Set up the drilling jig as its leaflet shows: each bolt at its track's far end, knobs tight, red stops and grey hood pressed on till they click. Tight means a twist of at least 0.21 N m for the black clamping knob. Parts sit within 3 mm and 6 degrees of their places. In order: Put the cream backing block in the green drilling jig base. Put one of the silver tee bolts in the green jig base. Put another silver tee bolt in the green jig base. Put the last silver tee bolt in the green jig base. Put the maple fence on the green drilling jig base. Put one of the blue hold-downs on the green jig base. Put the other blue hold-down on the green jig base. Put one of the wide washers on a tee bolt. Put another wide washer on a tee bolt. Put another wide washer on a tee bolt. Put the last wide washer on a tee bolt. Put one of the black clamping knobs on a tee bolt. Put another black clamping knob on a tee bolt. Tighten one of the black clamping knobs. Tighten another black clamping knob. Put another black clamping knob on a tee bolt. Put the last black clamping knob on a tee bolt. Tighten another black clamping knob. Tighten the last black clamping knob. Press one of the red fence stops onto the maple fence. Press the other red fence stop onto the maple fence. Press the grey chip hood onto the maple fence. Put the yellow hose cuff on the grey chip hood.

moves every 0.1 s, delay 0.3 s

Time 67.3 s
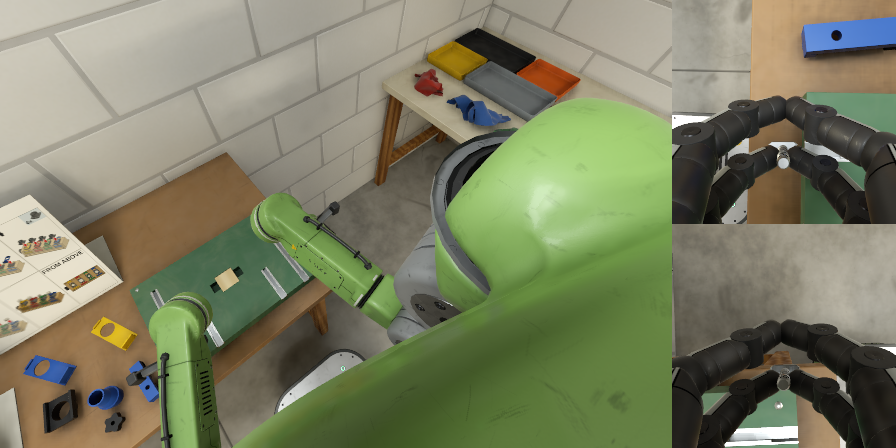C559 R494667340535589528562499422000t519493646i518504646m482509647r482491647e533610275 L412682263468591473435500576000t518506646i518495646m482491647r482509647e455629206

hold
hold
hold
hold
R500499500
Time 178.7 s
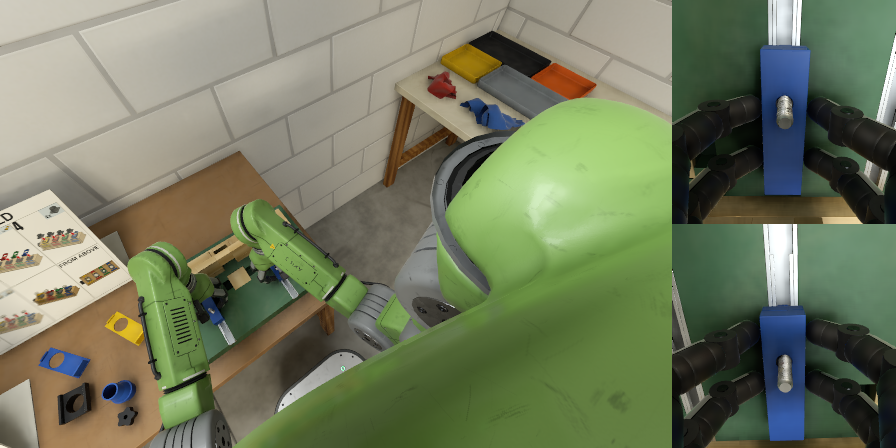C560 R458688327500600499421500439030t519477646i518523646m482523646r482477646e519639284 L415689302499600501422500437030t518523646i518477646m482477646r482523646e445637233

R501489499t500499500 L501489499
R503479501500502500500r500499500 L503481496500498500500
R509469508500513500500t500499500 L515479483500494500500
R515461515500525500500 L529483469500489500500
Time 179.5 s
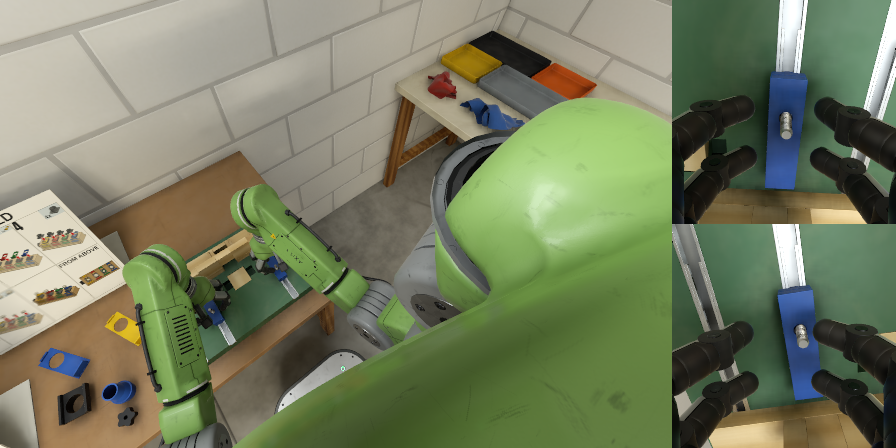C560 R462676330500600499411499454036t519474646i518526646m482526646r482474646e519636285 L422681296498600502428500431036t518526646i518474646m482474646r482526646e449637226

R512478513500519500500e500479505 L542487454499483499500e504486449
R507485508500513500500e500485503 L542488455499483499500e496486452
R504492503 L542488456499483499500
R501497500500502499500 L542488456499483500500
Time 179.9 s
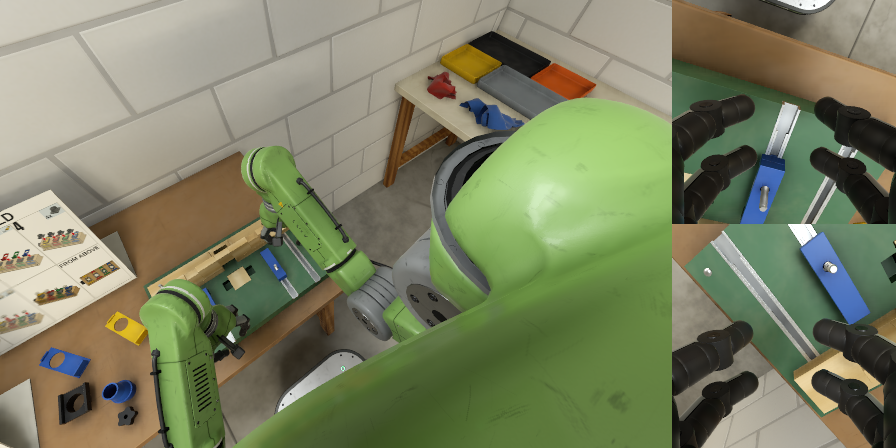C559 R468660339499600499400499499036t519474646i518526646m482526646r482474646e518625289 L439675278498600502447500415036t518526646i518474646m482474646r482526646e454636207

L541487458500483499500
R500500500 L539488460500484499500
L532490465499487499500e463491494
L524492473498490499500e469490501
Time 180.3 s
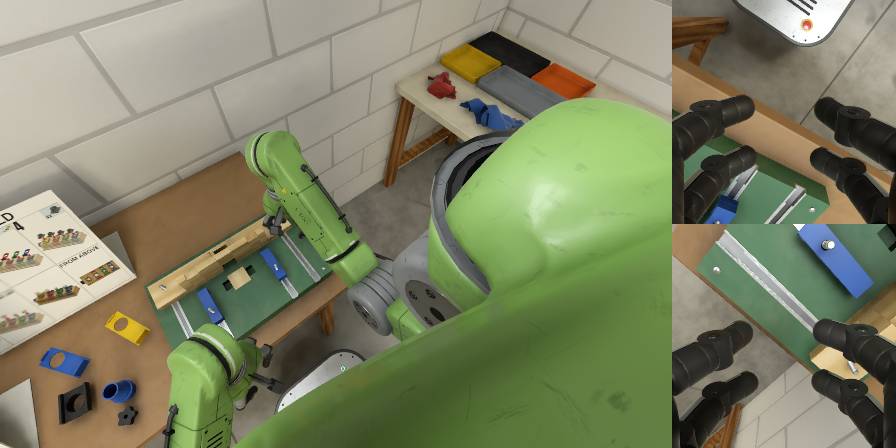C559 R470656342499600499401500511036t519474646i518526646m482526646r482474646e519621290 L457670260497600501469500405036t518526646i518474646m482474646r482526646e449631189

L516495482499494499500e481493504
L511497490499496499500e489497504
L506499495
hold
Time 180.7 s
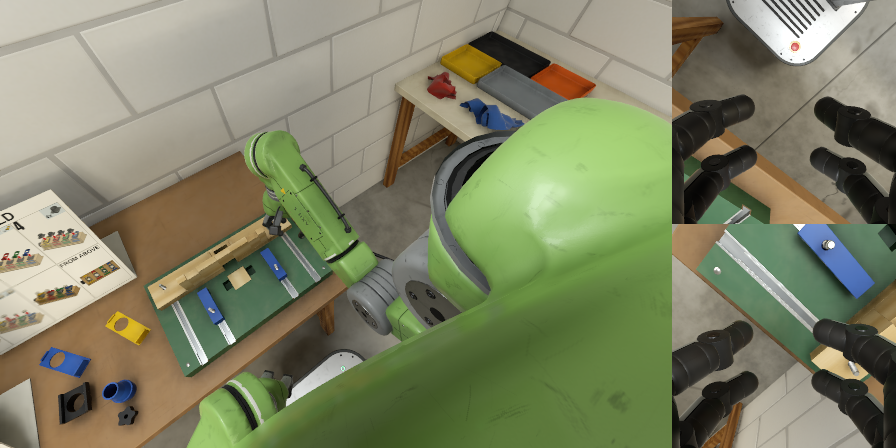C559 R470656342500600499401500511036t519474646i518526646m482526646r482474646e519621290 L470665246497600501488500401036t518526646i518474646m482474646r482526646e434628185

hold
hold
hold
hold
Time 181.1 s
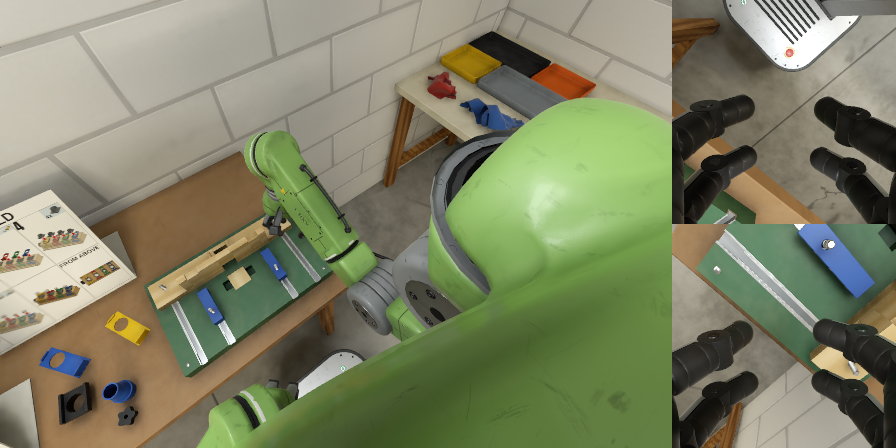C559 R470656342500600499401500511036t519474646i518526646m482526646r482474646e518621290 L473664243498600500492500400036t518526646i518474646m482474646r482526646e431627186

R500500500 L500500500
hold
L501500500
hold
L501500500
Lt500501501r500500501
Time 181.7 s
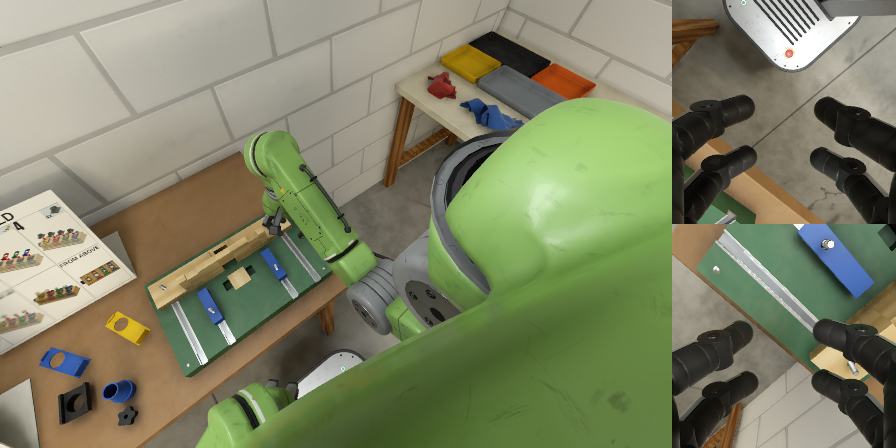C559 R470657342500600499401500511036t519474646i518526646m482526646r482474646e518621290 L473664243498600500492500400036t518526646i518474646m482474646r482526646e431627186

Lt500507502i500493502m500493502r500507502
Lt500519504i500478504m500477504r500522504
Lt500534503i500463502m500463502r500537502
Lt500537499i500461498m500461498r500539498
Li500473496m500473496r500527496
Lt500515496
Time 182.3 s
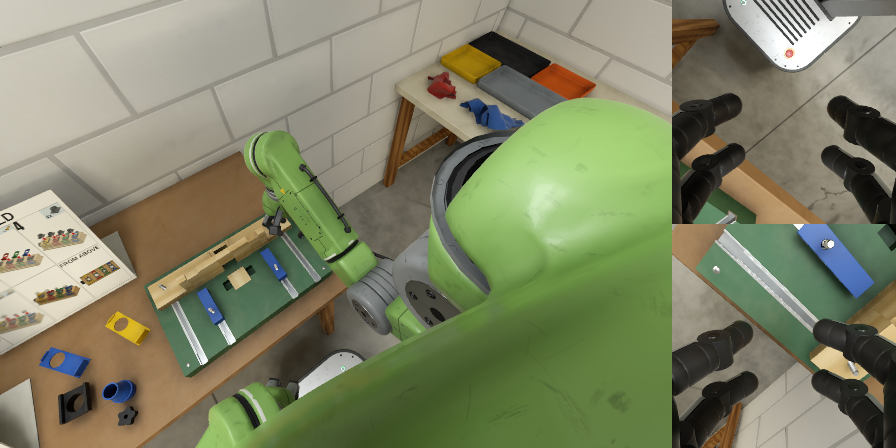C559 R470656342500600499401500511036t519474646i518526646m482526646r482474646e518621290 L473665244498600500492500400063t518540650i518460650m482460650r482540650e431627186

Lt500507498
hold
Lt500500499
Rt500496502i500504502m500504502r500496502 Lt500499500
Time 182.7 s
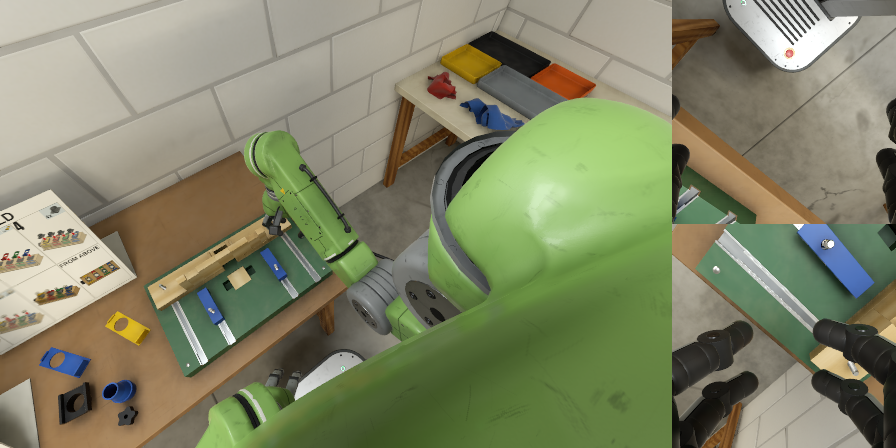C559 R470656342500600499401500511036t519474646i518526646m482526646r482474646e518621290 L473665244498600500492500400126t518573647i518427647m482427647r482573647e431627186

Rt500483504i500517504m500517504r500483504
Rt500466503i500534503m500534503r500466503
Rt500460499i500540499m500540499r500460499
Rt500473497i500531496m500531496r500469496
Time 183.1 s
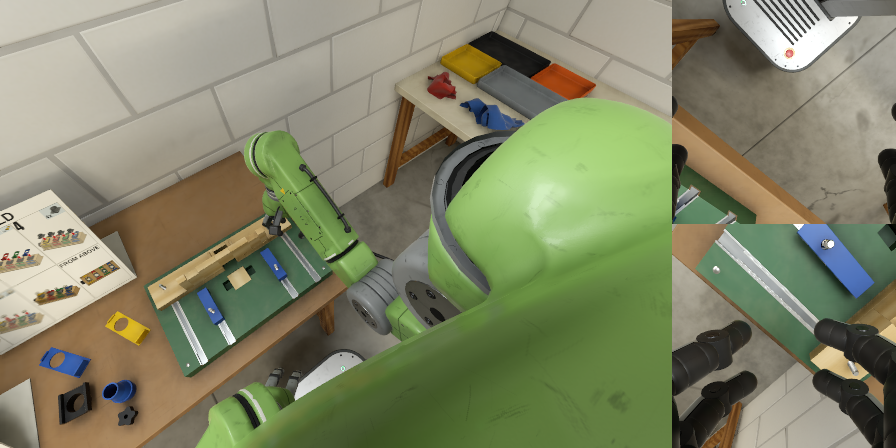C559 R470656342500600499401500511048t519468649i518532649m482532648r482469648e518621290 L473665244498600500492500400126t518574646i518427647m482426647r482574647e431627186

Rt500484496
Rr500493498
hold
Rt499500500
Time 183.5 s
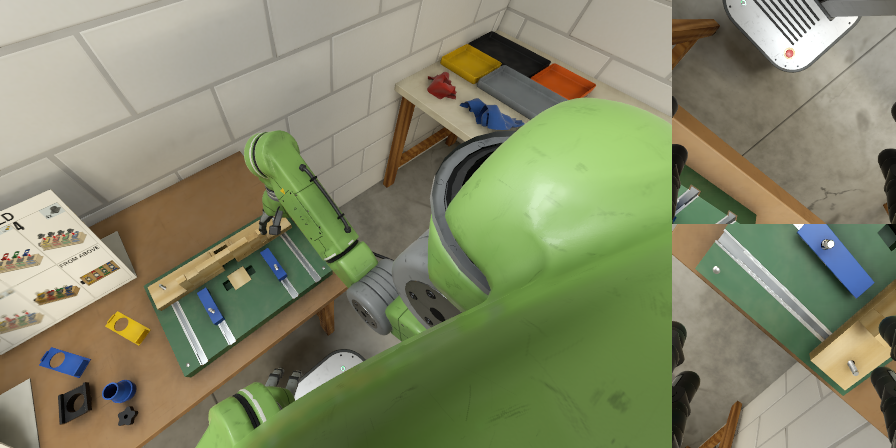C559 R470656342500600499401500511126t519428648i518572648m482572647r482429647e518621290 L473665244498600500492500400126t518574647i518427647m482426647r482574647e431627186

Rt500501500 B501502500
B501505500
B503509500
R499499499 B504514500
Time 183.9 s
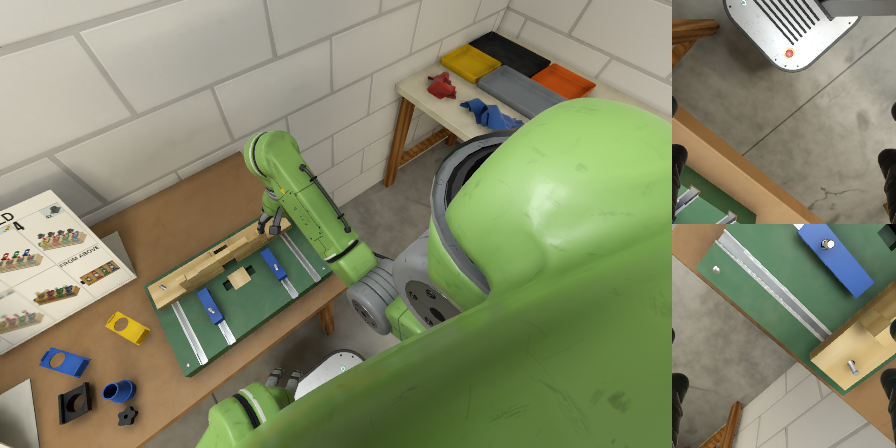C559 R470656342500600499401500511126t518425647i518573647m482574646r482426646e518621290 L473665244498600500492500400126t518574647i518427647m482426647r482574647e431627186

B506519500
B507523499
B508527499
B509531500
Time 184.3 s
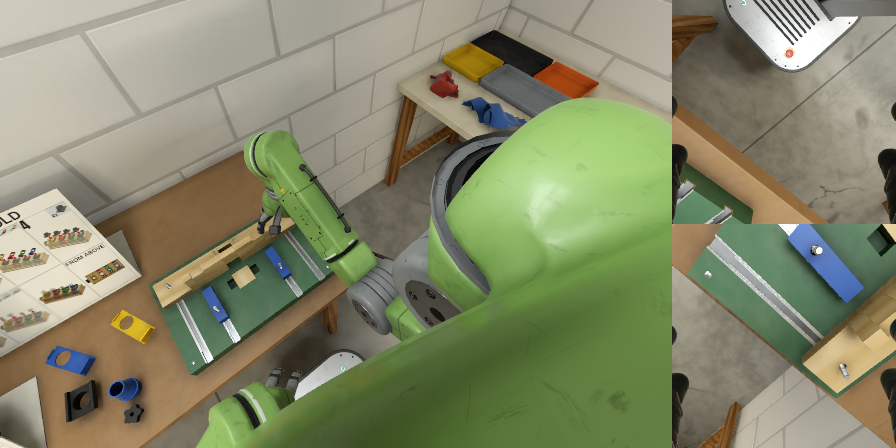C560 R470656342500600499401500511126t519426647i518573647m482574646r482426646e518621290 L473664243498600500492499400126t518574647i518427647m482426647r482574647e431627186

B510535500
B512539499
B513543499
B514546499
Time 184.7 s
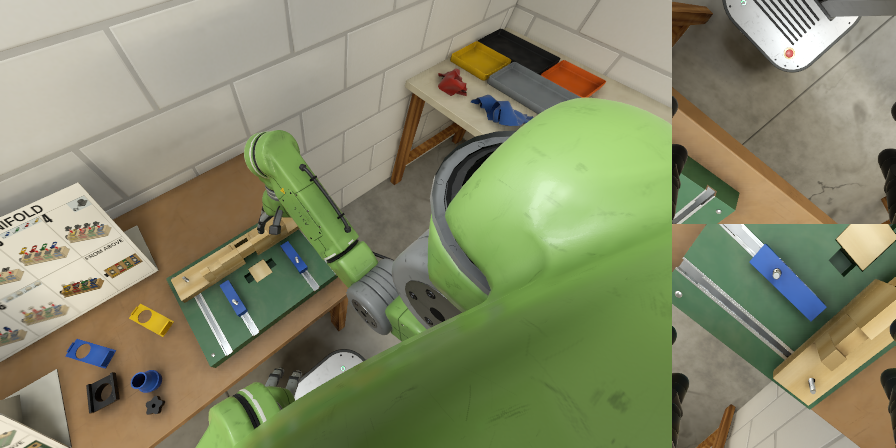C560 R470656342500600499401500511126t519426647i518573647m482574646r482426646e520621291 L473665243498600500492500400126t518574647i518427647m482426647r482574647e433627187

B515550499
B516553499
B516556500
B517558500
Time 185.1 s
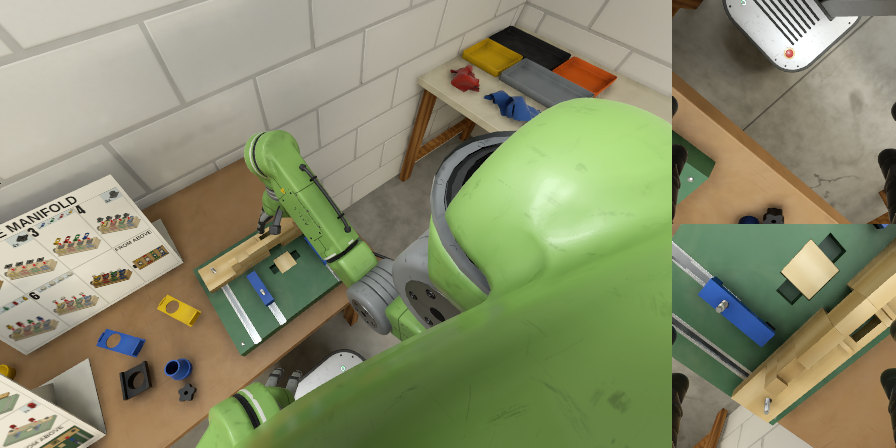C560 R470656342500600499401500511126t519426647i518573647m482574646r482426646e518621290 L473664243498600500492500400126t518574647i518427647m482426647r482574647e431627186

B518560499
B519562499
B519564499
B520566499
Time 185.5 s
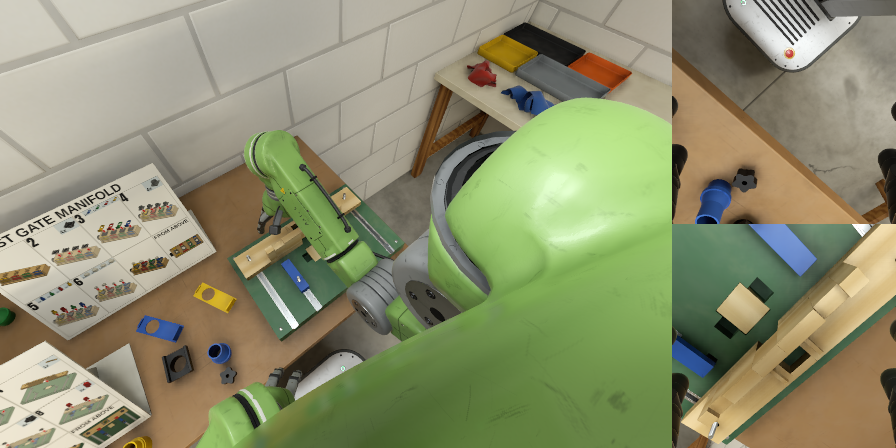C559 R470656342500600499401500511126t519426647i518573647m482574646r482426646e521621291 L473665244498600500492500400126t518574647i518427647m482426647r482574647e434627187

B520567499
B521568499
B521569499
B521569499
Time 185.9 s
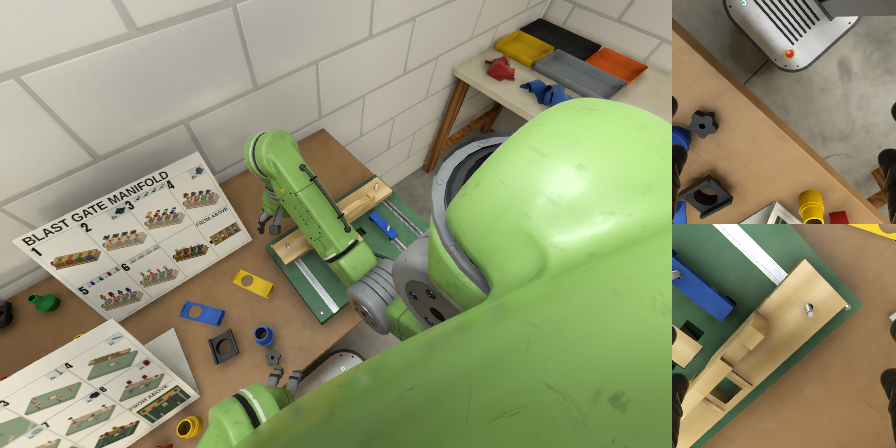C560 R470656342500600499401500511126t519426647i518573647m482574646r482426646e522621291 L473665244498600500492500400126t518574647i518427647m482426647r482574647e435627187

B520569499
B520569499
B520568499
B520567499
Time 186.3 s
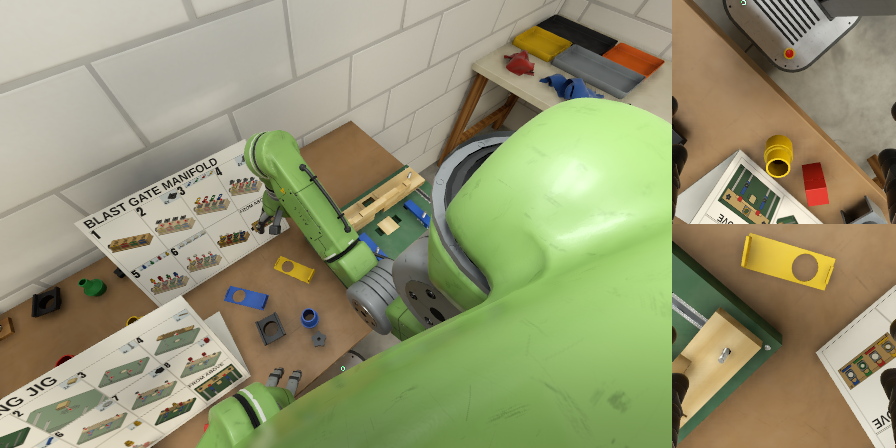C559 R470656342500600499401500511126t519426647i518573647m482574646r482426646e522621292 L473665244498600500492500400126t518574647i518427647m482426647r482574647e435627187

B520566499
B520565499
B519563499
B518561499
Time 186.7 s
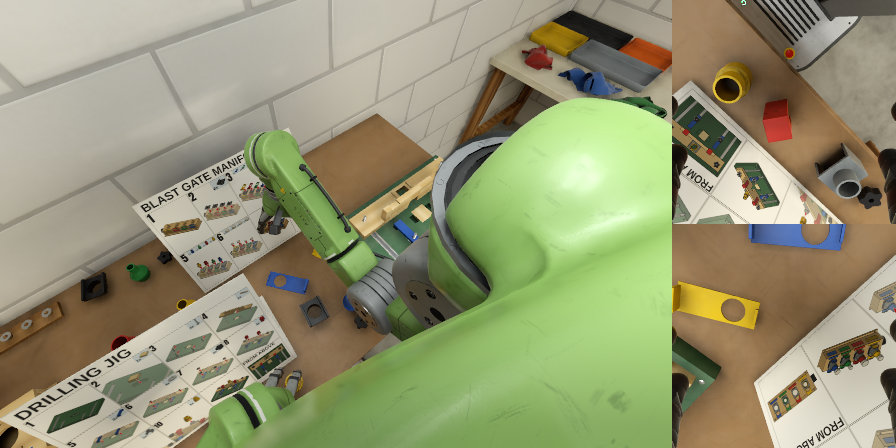C559 R470656342500600499401500511126t519426647i518573647m482574646r482426646e518621290 L473665244498600500492500400126t518574647i518427647m482426647r482574647e432627186

B518559499
B517556499
B516553499
B515550499
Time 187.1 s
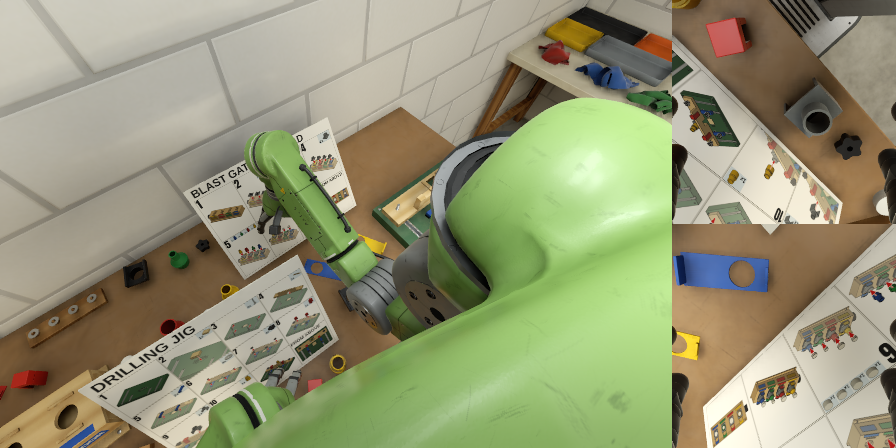C559 R470656342500600499401500511126t519426647i518573647m482574646r482426646e519621290 L473665244498600500492500400126t518574647i518427647m482426647r482574647e432627186

B514547499
B513544499
B512540499
B511536500
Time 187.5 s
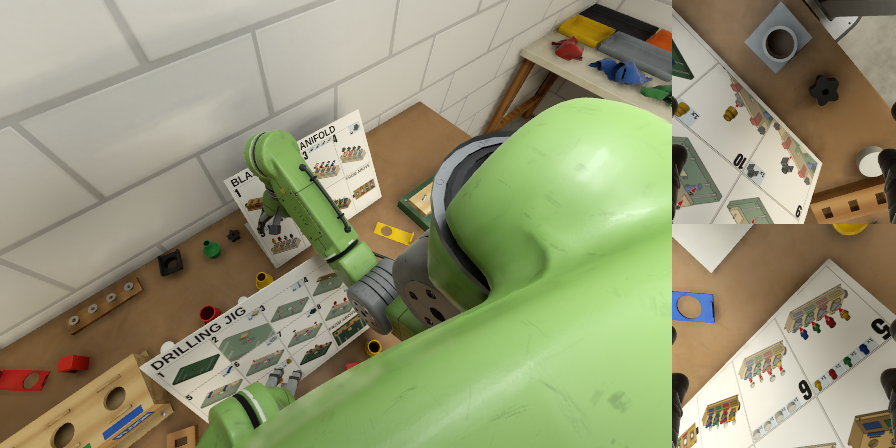C559 R470656342500600499401500511126t519426647i518573647m482574646r482426646e519621290 L473665244498600500492500400126t518574647i518427647m482426647r482574647e432627186

B510532500
B508529500
B507524499
B506520500
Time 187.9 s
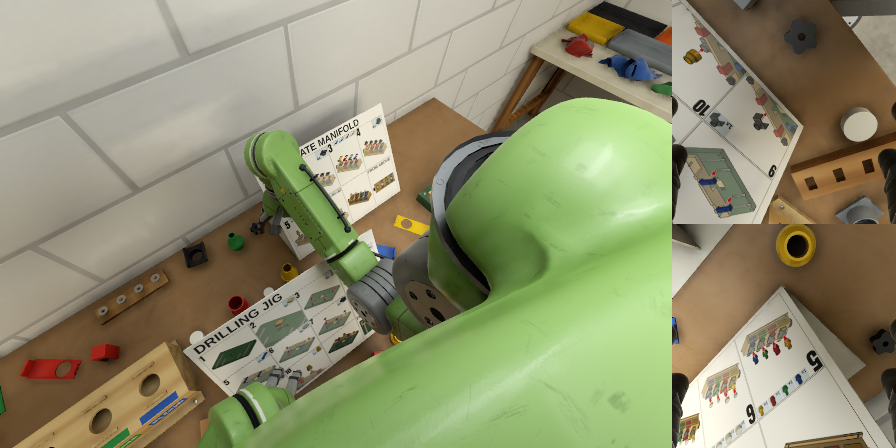C559 R470656342500600499401500511126t519426647i518573647m482574646r482426646e521621291 L473665244498600500492500400126t518574647i518427647m482426647r482574647e434627187

B505515500
B503511500
B502506500
hold
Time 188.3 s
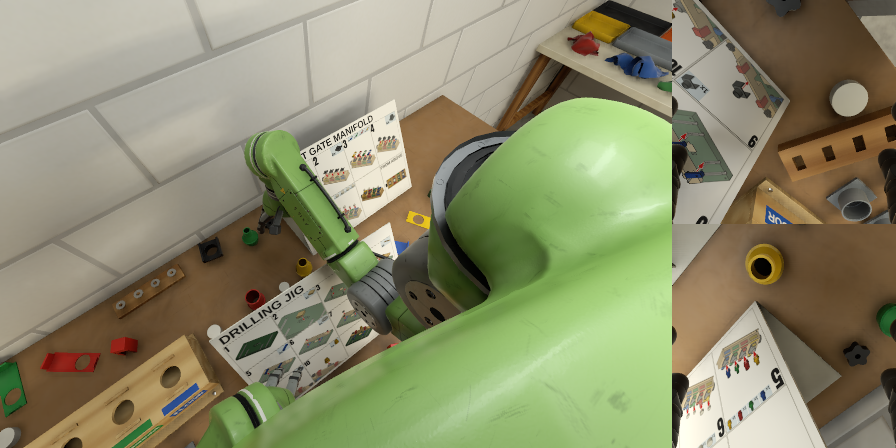C559 R470656342500600499401500511126t519426647i518573647m482574646r482426646e520621291 L474665244498600500492500400126t518574647i518427647m482426647r482574647e433627187

hold
L502482500
L500469500500503500500t500497500i500503500m500503500r500498500
L489476500500516500500t500491500i500508500m500508500r500492500
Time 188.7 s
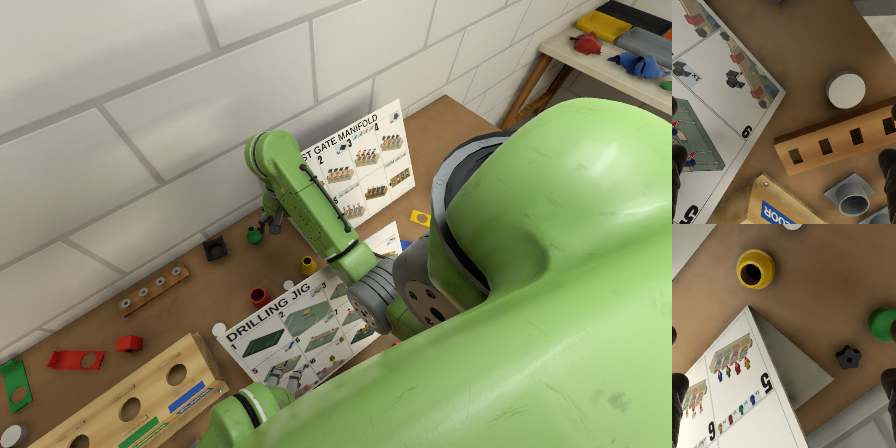C559 R470656342500600499401500511126t519426647i518573647m482574646r482426646e519621290 L473665244498600500492500400126t518574647i518427647m482426647r482574647e432627186

L476492501500529500500t500488500i500512500m500512500r500488500
L469503501500537500500t500490500i500511500m500511500r500489500
L468510501501540500500t500493500i500511500m500511500r500490500
L468514501501541501500t500494500i500511500m500511500r500489500
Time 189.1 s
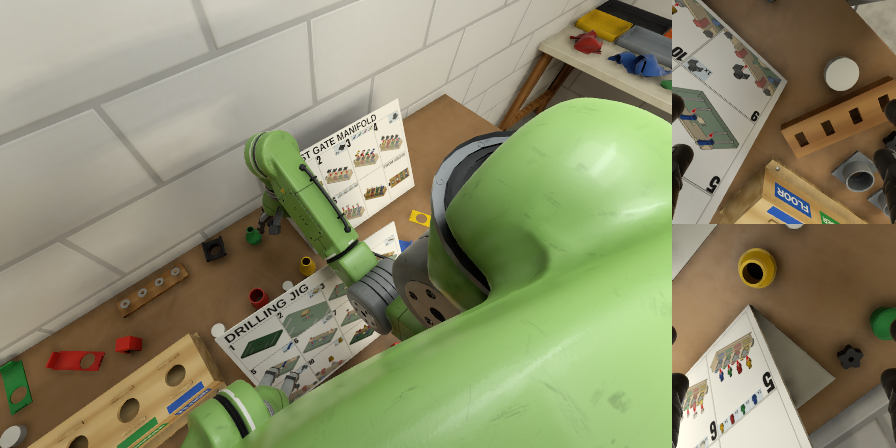C560 R470656342500600499401500511126t519426647i518573647m482574646r482426646e518621290 L470656244498600500476499403119t518567647i518433647m482433647r482568647e432620184

L469514501500540501500t500495500i500511500m500511500r500489500
L468514502500540501500t500494500i500511500m500511500r500489500e545505495
L467515502500541501500t500493500i500511495m500511495r500489496
L467515502501540501500t500492499i500511490m500511490r500489491
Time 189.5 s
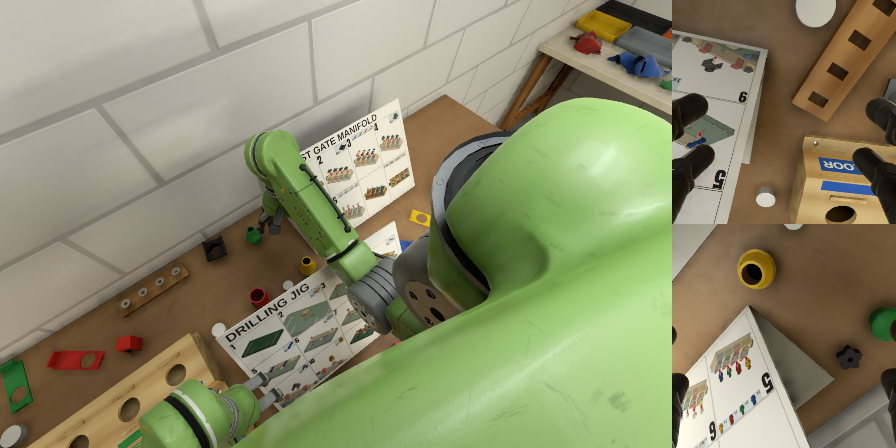C559 R470656342500600499401500511126t519426647i518573647m482574646r482426646e518621290 L454661245499600501422501437091t518556647i518449647m482449647r482552647e450618172

L468513502501538501500t500491499i500512485m500512485r500488486
L473511501500533501500t500491495i500511488m500511488r500489487
L479509501500527501500t500491491i500511493m500511493r500489492
L486507501500518501500t500491488i500503498m500503498r500491497
